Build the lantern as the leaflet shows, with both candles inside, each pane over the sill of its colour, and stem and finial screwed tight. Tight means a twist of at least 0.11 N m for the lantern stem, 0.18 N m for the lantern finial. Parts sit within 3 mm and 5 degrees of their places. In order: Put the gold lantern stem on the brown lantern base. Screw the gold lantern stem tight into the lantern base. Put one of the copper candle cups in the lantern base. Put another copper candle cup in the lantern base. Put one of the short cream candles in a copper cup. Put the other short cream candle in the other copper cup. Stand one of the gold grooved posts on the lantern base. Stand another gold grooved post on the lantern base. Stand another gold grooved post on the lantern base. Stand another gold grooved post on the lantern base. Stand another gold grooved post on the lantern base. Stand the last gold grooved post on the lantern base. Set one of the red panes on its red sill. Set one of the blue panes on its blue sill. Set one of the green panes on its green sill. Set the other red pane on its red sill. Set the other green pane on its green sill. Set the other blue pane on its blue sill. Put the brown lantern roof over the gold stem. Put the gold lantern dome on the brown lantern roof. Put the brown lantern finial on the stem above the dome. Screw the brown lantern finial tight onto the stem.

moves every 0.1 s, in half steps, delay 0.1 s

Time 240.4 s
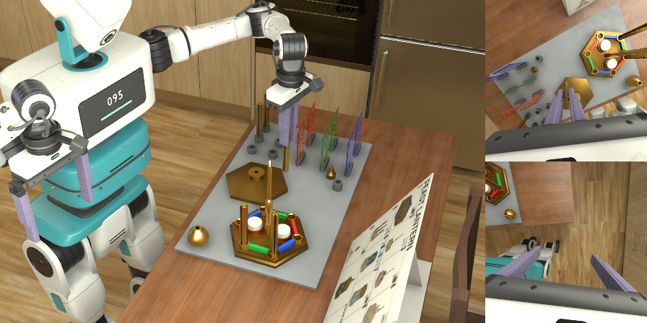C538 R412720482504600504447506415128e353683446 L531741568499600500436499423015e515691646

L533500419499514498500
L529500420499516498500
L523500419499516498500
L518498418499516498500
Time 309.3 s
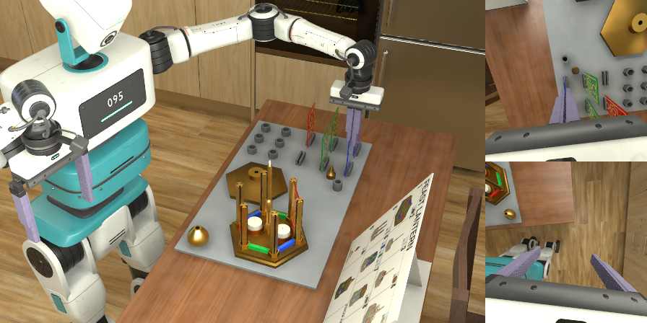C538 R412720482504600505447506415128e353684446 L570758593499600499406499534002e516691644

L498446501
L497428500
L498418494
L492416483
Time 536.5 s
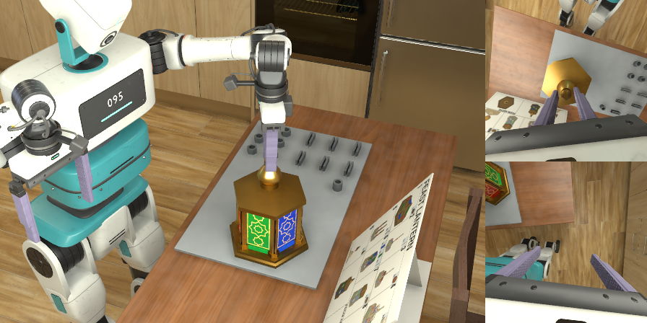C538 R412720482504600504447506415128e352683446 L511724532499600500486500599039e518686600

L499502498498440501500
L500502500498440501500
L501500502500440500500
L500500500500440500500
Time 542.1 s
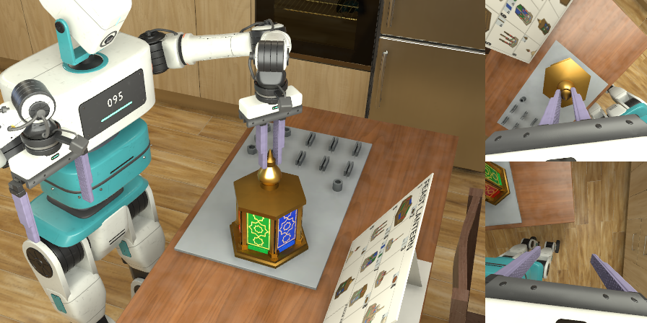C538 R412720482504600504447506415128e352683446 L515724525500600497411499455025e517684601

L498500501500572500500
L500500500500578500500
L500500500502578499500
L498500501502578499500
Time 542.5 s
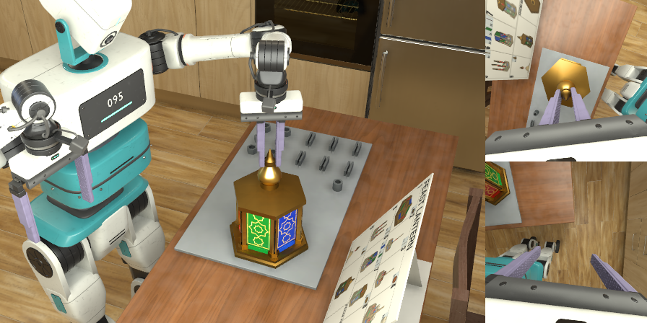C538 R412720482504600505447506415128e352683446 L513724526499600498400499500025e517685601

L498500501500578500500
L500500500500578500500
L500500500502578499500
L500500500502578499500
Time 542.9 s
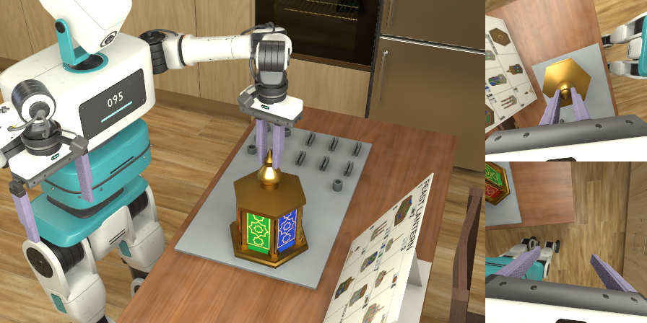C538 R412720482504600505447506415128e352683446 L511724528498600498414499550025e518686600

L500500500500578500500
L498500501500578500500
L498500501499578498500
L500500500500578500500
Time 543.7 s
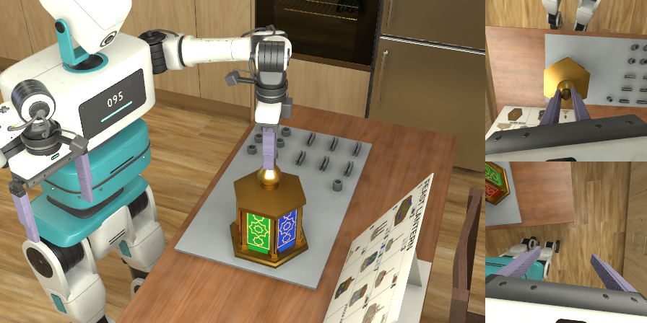C538 R412720482504600505447506415128e352683446 L512724533499600501522499597025e518687599

L501500502500580500500
L500500500502580499500
L500500500502578499500
L500500500500560500500
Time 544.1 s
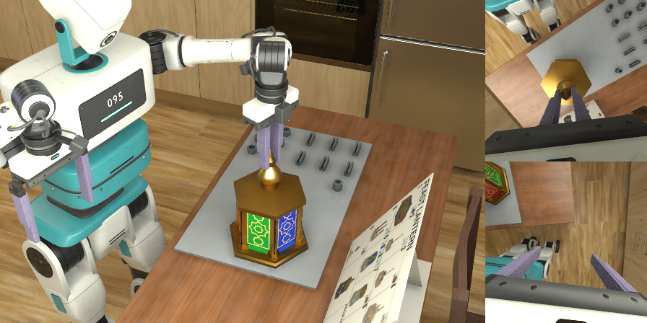C538 R412720482504600505447506415128e352683446 L514724535500600502574499568026e518688599

L500500503500530500500
hold
L500500500
hold
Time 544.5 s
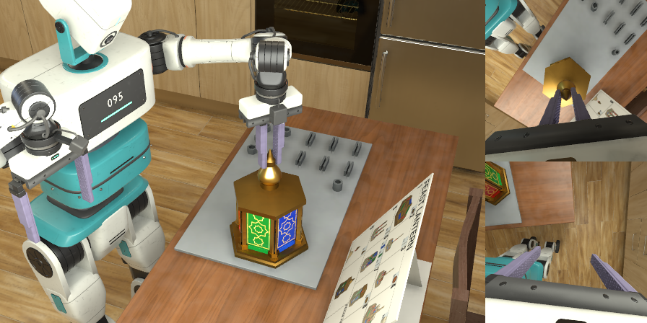C538 R412720482504600505447506415128e352683446 L516724535501600501589499545025e518688599

hold
L500500500500500500514
hold
hold
hold
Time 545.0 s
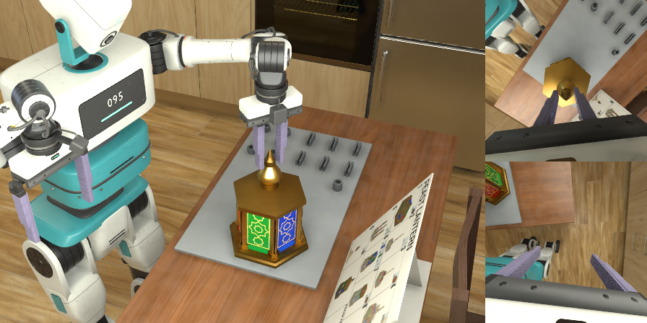C538 R412720482504600504447506415128e352683446 L516724535501600501589499545039e518688599

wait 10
L500500500500486500500
L500500500500462500500
L500500500500444500500
L500500500498440501500
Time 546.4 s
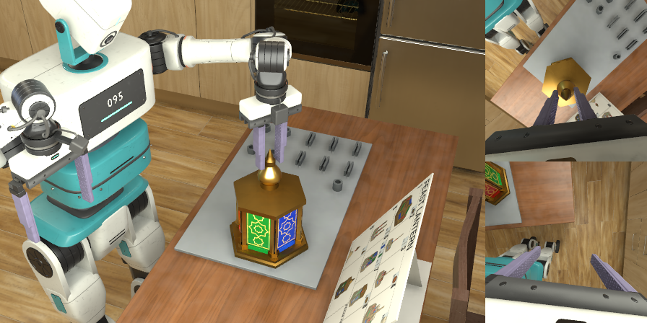C538 R412720482504600504447506415128e352683446 L515724535501600501582499557039e518688599

L502500499498440501500
L502500499500440500500
L500500500500440500500
L500500500500440500500
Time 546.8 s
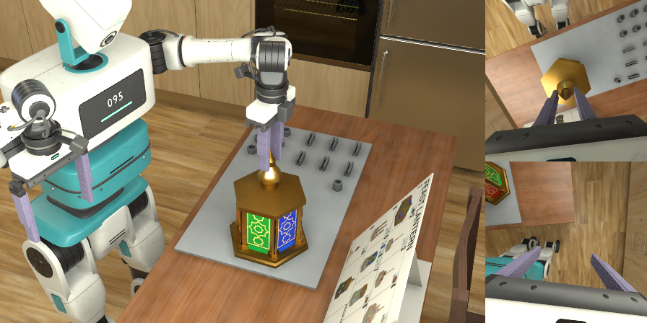C538 R412720482504600504447506415128e352683446 L513724534500600501548499588039e518688599

L500500500500438500500
L500500500498438501500
L500500500498440501500
L500500500500440500500
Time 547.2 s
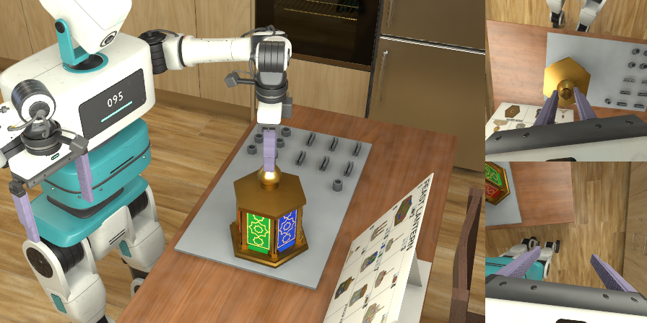C538 R412720482504600505447506415128e352683446 L511724533499600500503500600039e518687599

L500500500500440500500
L500500500498440501500
L500500500498440501500
L500500500500440500500
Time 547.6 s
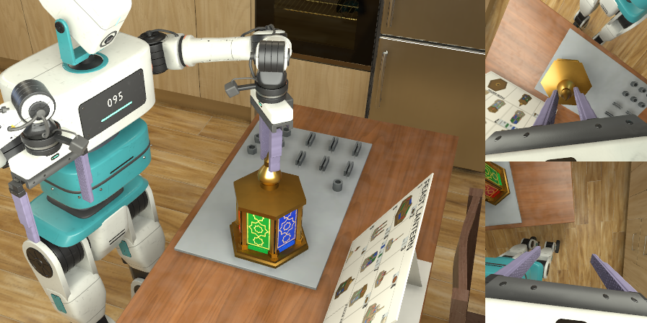C538 R412720482504600505447506415128e352683446 L511724531499600500463500593039e518687600

L500500500500440500500
L500500500498440501500
L500500500498440501500
L499500498500440500500
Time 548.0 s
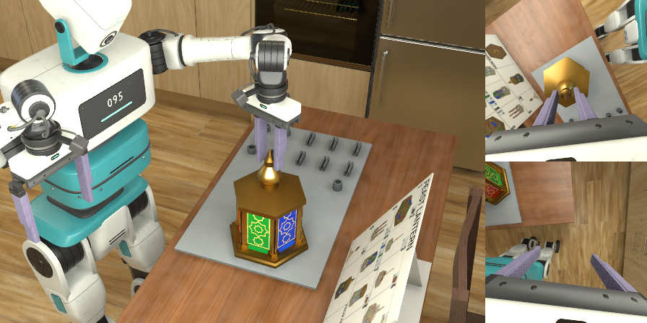C538 R412720482504600505447506415128e352683446 L511724529499600499426500567039e518687600

L499500498500440500500
L499500498500440500500
L500500500498440501500
L500500500498440501500
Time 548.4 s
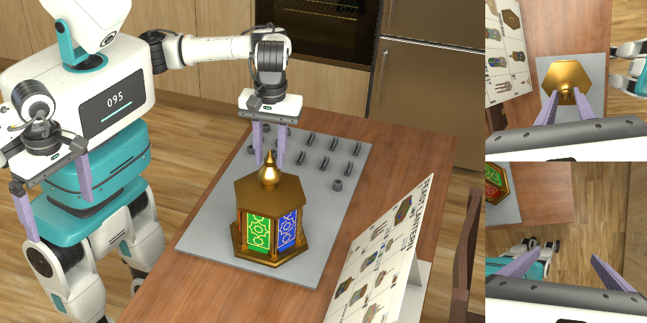C538 R412720482504600505447506415128e352683446 L512724527499600498404500527039e518686600

L501500502501440502500
L501500502501438502500
L500500500500438500500
L500500500499454498500
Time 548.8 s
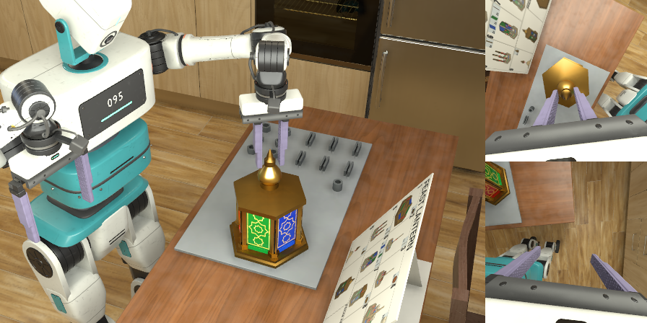C538 R412720482504600504447506415128e352683446 L514724526500600498402499481039e517685600

L500498500500480500500
L500498500500496500500
L500500500
hold
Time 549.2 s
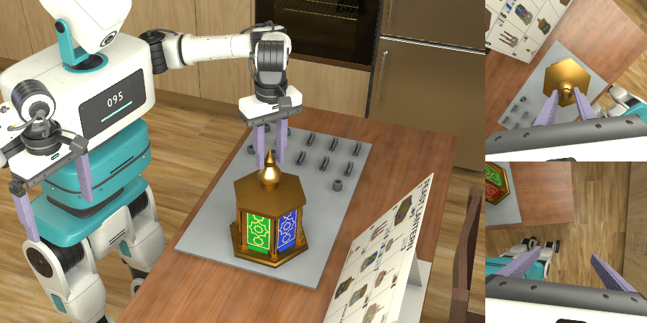C538 R412720482504600504447506415128e352683446 L515724525500600497411499455039e517685600

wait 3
L502500499500500500497
hold
L500500500
hold
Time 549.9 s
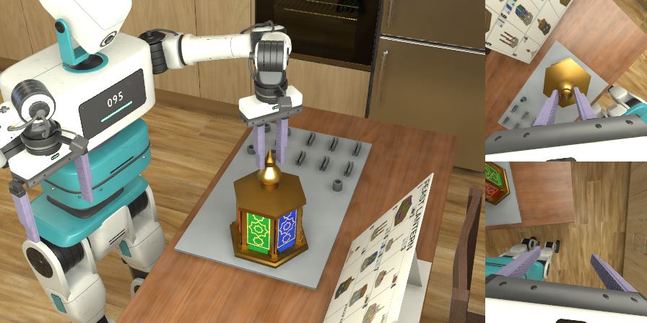C538 R412720482504600504447506415128e352683446 L515724525501600497411499455039e517685600

hold
L500500500500500500497
hold
L500500500500500500497
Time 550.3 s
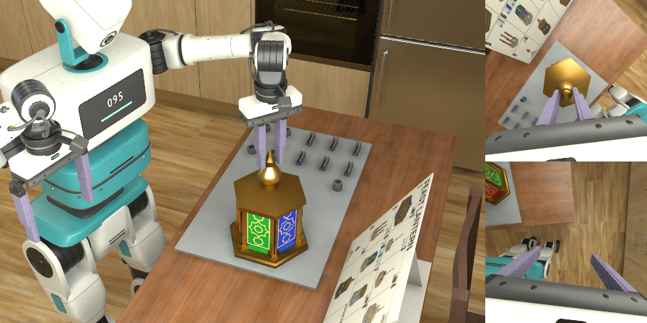C538 R412720482504600504447506415128e352683446 L515724525501600497411499455033e517685601

hold
L500500500500500500497
hold
L500500500500500500497
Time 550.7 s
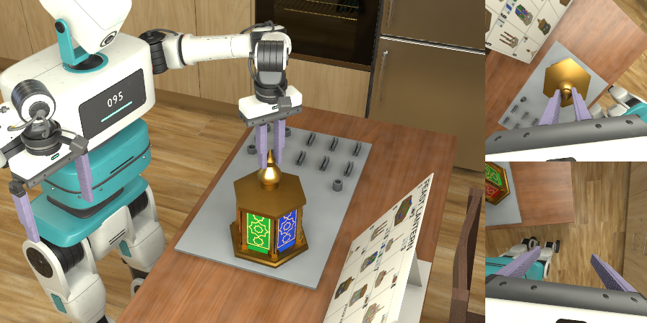C538 R412720482504600504447506415128e352683446 L515724525501600497411499455027e517685601

hold
L500500500500500500497
hold
hold
L500500500500500500497
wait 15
L500500500500518500500
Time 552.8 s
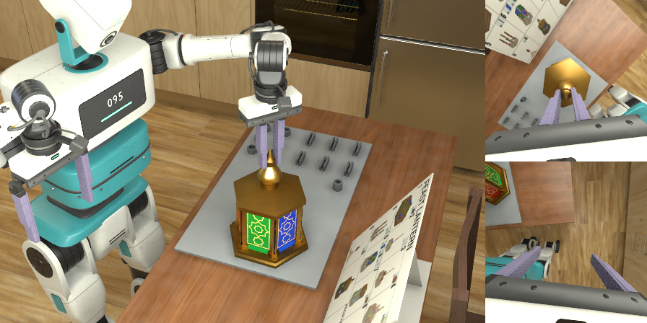C538 R412720482504600504447506415128e352683446 L515724525501600497411499455025e517685600

L500500500500550500500
L500500500500570500500
L500500500500566500500
L500500500500546500500
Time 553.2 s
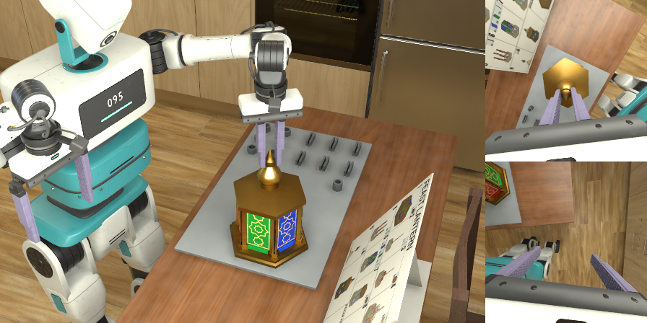C538 R412720482504600505447506415128e352683446 L514724526500600497401499485026e518686600

L501500502502532499500
L501500502502526499500
L501500502500526500500
L500500500500526500500
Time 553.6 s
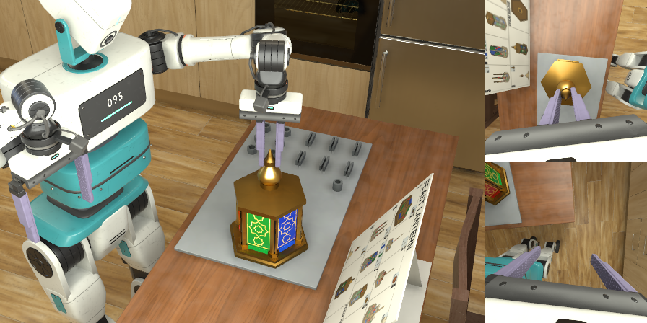C538 R412720482504600504447506415128e352683446 L513724526499600498401499514025e518686600

L500500500502526499500
L500500500499526498500
L500500500499526498500
L500500500500538500500
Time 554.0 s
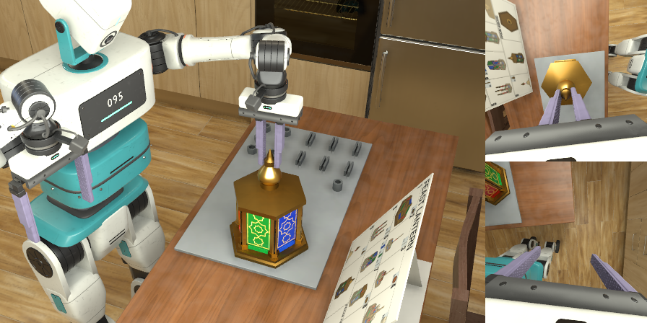C538 R412720482504600505447506415128e352683446 L512724527499600498405500533026e518686600

L500500500502560499500
L499500498500574500500
L500502500500578500500
L501502502500580497500
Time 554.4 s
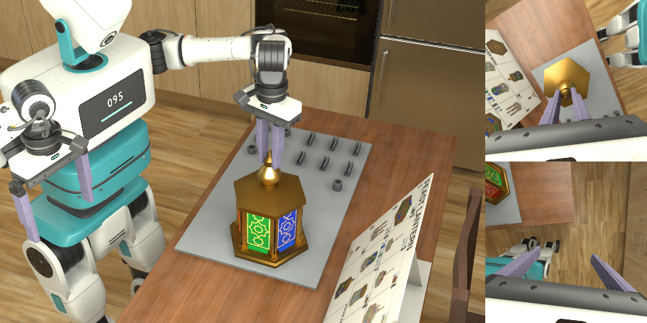C538 R412720482504600505447506415128e352683446 L511724529498600499427499568026e518687600

L503500500500580497500
L502500499500568500500
L499500498500546500500
L500500500500530500500
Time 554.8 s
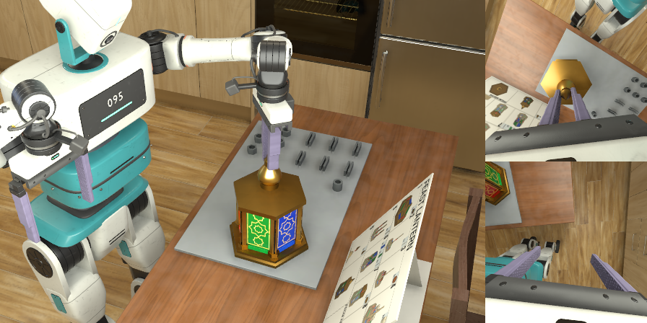C538 R412720482504600504447506415128e352683446 L511724531498600500475500597026e518688599

L503500500499526498500
L503500500499526498500
L500500500500526500500
L500500500500526500500
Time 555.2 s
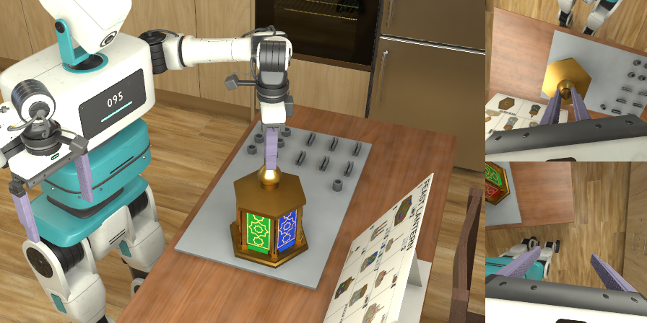C538 R412720482504600504447506415128e352683446 L511724532499600500496500600026e518688599

L498500501500526500500
L500500500500526500500
L500500500500538500500
L501500502500560497500
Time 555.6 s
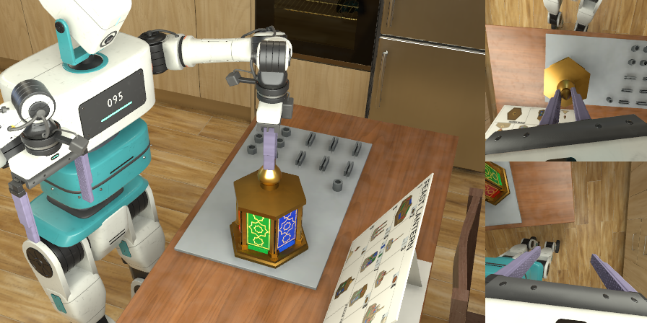C538 R412720482504600505447506415128e352683446 L512724533498600501516500599025e518688599

L502500499500574497500
L500500500500566500500
L498500501500546500500
L501500502500532500500
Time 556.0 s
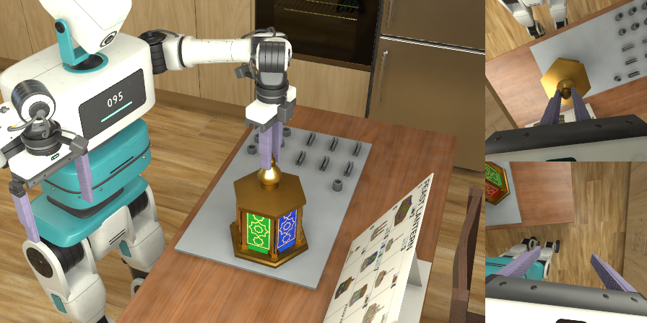C538 R412720482504600505447506415128e352683446 L514724534500600501559499580026e518688598

L500500500500526500500
L500500500500526500500
L500500500500526500500
L501500502500526500500
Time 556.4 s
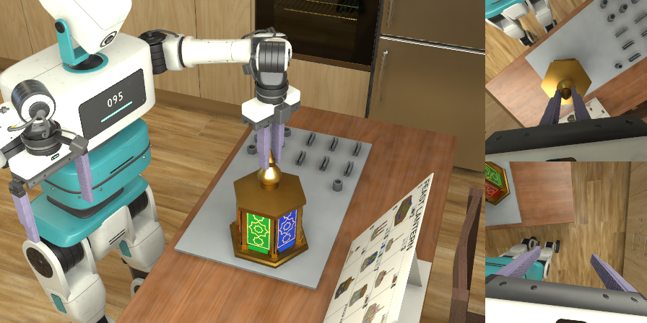C538 R412720482504600505447506415128e352683446 L515724535500600501576499565026e518688598

L501500502500526500500
L500500500500526500500
L500500500502520499500
L500500500502510499500
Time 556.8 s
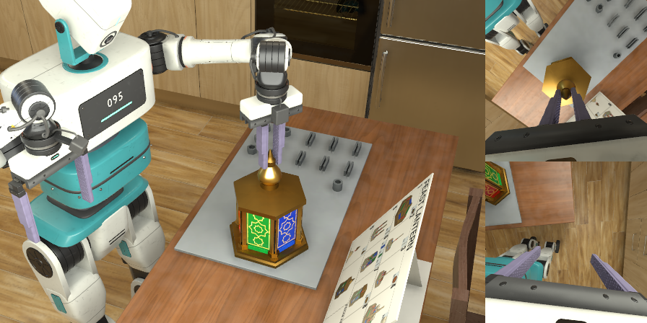C538 R412720482504600505447506415128e352683446 L516724535500600501587499549026e518689598

hold
hold
L500500500500500500514
hold
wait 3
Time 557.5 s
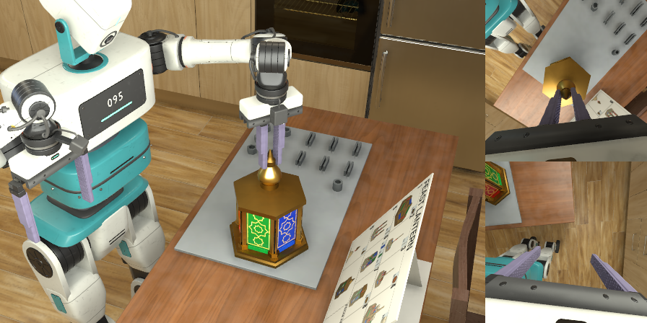C538 R412720482504600504447506415128e352683446 L516724535501600501589499546025e517688598

hold
hold
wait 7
L500500500500486500500
L500500500500462500500
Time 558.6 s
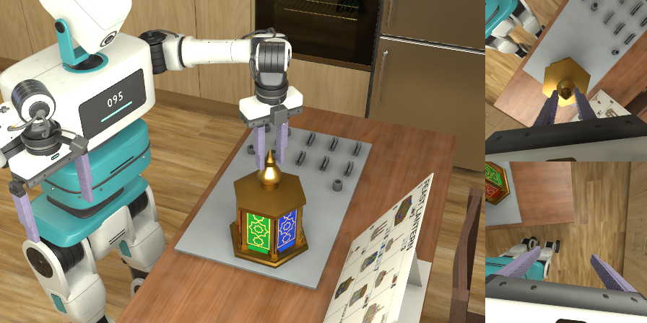C538 R412720482504600504447506415128e352683446 L516724535501600501588499547039e517688598

L500500500500444500500
L500500500498440501500
L498500501498440501500
L498500501500440500500
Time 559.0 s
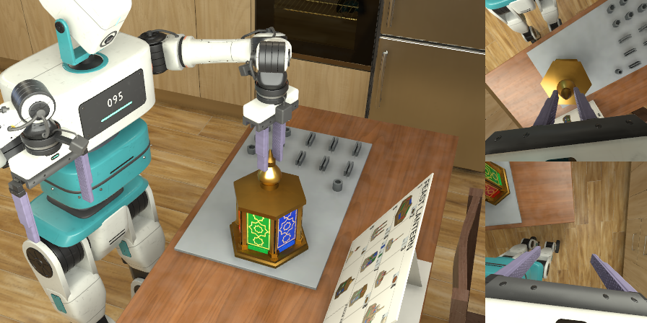C538 R412720482504600505447506415128e352683446 L514724534500600501562499578039e517688598

L500500500500454500500
L500500500500478500500
hold
hold
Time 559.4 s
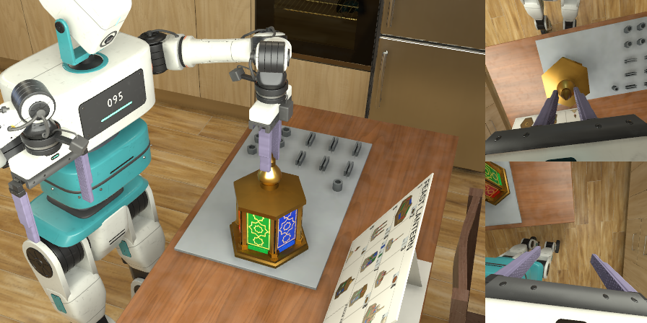C538 R412720482504600504447506415128e352683446 L512724534500600501539499592039e518688599

hold
L502500499
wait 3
L500500500500500500492
hold
hold
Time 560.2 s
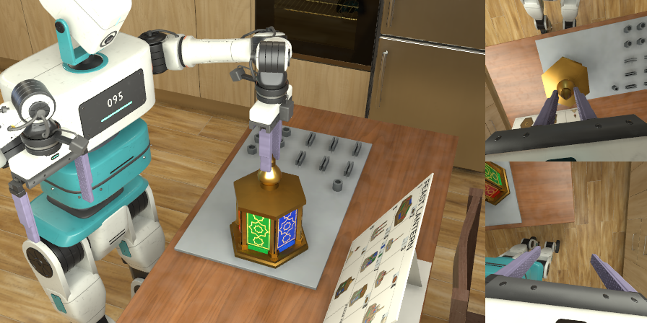C538 R412720482504600504447506415128e352683446 L513724534500600501539499592039e517688599

hold
L500500500500500500492
hold
L500500500500500500492
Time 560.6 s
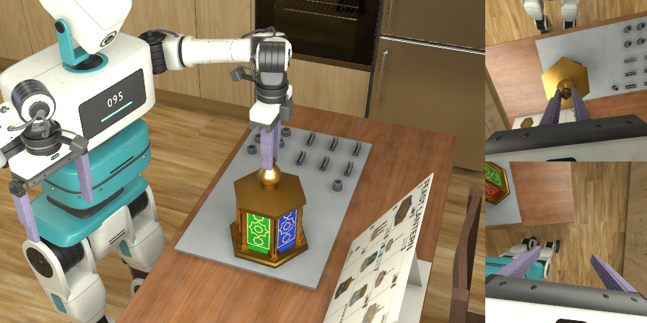C538 R412720482504600504447506415128e352683446 L513724534500600501539499592025e517688599

hold
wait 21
L500500500500504500500
L500500500500512500500
L500500500500520500500
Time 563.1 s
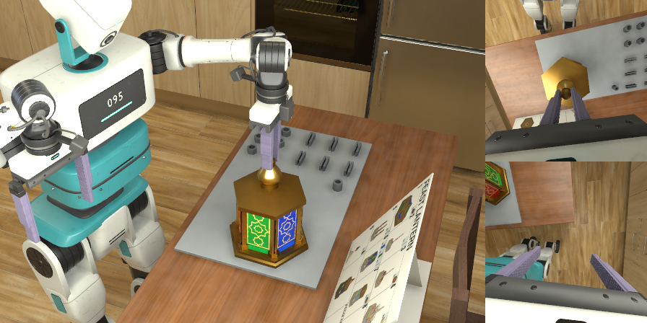C538 R412720482504600504447506415128e352683446 L513724534500600501541499591025e517688599

L500500500500520500500
L498500501500514500500
L498500501500508500500
L500500500500508500500
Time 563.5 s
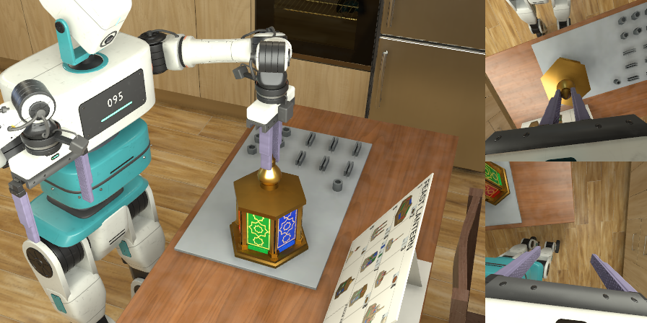C538 R412720482504600505447506415128e352683446 L513724534500600501551499586025e518688599

L500500500500508500500
L500500500500508500500
L500500500500508500500
L500500500500508500500
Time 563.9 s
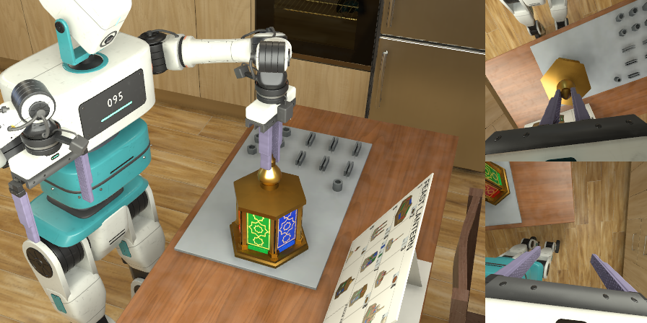C538 R412720482504600504447506415128e352683446 L513724534500600501555499583025e517688599

L500500500500508500500
L500500500500508500500
L500500500500508500500
L500500500500510500500
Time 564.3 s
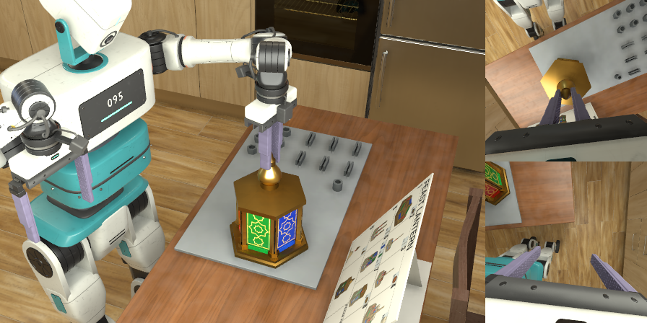C538 R412720482504600504447506415128e352683446 L514724534500600501559499581025e518688598

L500500500500510500500
L500500500500508500500
L500500500500508500500
L498500501500508500500
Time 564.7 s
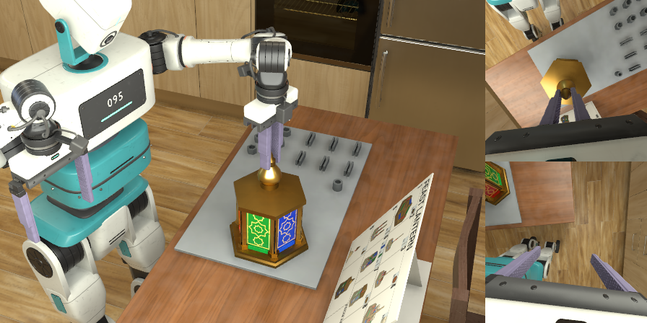C538 R412720482504600505447506415128e352683446 L514724534500600501564499577025e517688598

L498500501500508500500
L500500500500508500500
L500500500500498500500
hold
